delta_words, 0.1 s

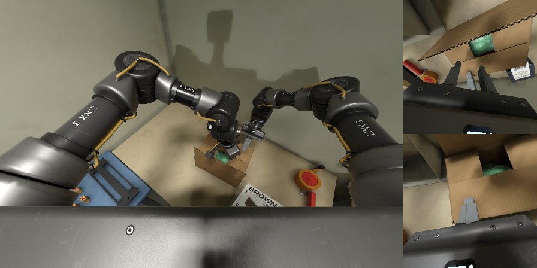R 227 633 335, -34 74 -58, -86 0 50, 0. L 126 546 269, 25 97 9, -41 2 91, 40. Base. Head 0 56. Camera 784, 0 83 56, 100 0 0

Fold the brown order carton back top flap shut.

R right 1 down 3 away 2 tipaway 0 open 1 L right 7 up 18 near 21 tipaway 1 cw 14 tipright 3 B500500500 E501500
